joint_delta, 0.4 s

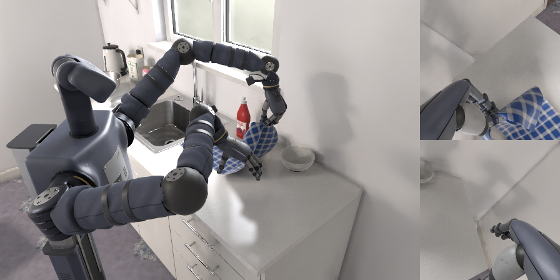R joints 109 9 -89 103 -107 92 -86, 481 71 1175, 0 0 -100, 100 0 0, 96, tips 15 -12 123, 21 106 124, 4 106 125, -13 107 122, -28 104 102. L joints -41 147 16 66 -26 68 132, 576 393 1180, -29 28 -92, -65 65 40, 0, tips 15 -37 125, 22 -52 126, 5 -51 126, -13 -47 122, -28 -49 109. Torso joints 756. Camera 498 -744 1789, -11 85 -52, 99 11 -3

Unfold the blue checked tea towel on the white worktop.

R502500502499502501499500 L352500710423345527600500t504464481i496521491m499510495r500499500l500499500 T498
